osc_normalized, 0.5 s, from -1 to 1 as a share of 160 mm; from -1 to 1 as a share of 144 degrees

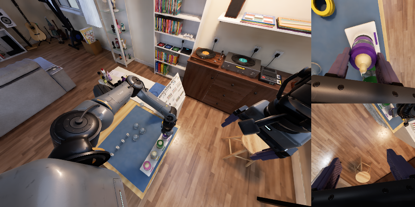R 461 47 1424, 0 0 -100, 0 100 0, 94. L 396 304 889, 0 1 -100, 12 -99 -1, 52. Base. Camera 191 66 1734, 25 53 -81, 91 -42 0

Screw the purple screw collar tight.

[0.000, 0.000, 0.000, 0.000, 0.000, 0.000, -1.00, 0.001, 0.002, -0.002, -0.003, 0.002, -0.344, 0.09, 0.000, 0.000, 0.000]
